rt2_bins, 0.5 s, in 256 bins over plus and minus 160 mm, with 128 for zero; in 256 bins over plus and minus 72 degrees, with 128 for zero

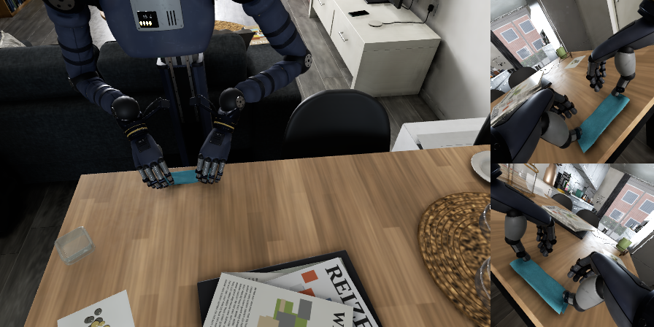R 356 -27 34, 16 26 -95, 92 31 24, 26, tips 15 26 124, 21 67 125, 4 67 125, -13 68 121, -28 70 109. L 352 79 34, 16 -25 -95, -93 30 -23, 26, tips 15 -26 124, 21 -67 125, 4 -67 125, -13 -67 122, -28 -69 109. Camera 984 172 722, -69 3 -72, 7 100 -3

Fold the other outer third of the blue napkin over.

0 132 128 128 128 127 127 186 128 128 128 128 128 128 128 128 128 128 128 128 128 128 128 131 128 127 128 127 128 184 128 128 128 128 128 128 128 128 128 128 128 128 128 128 128
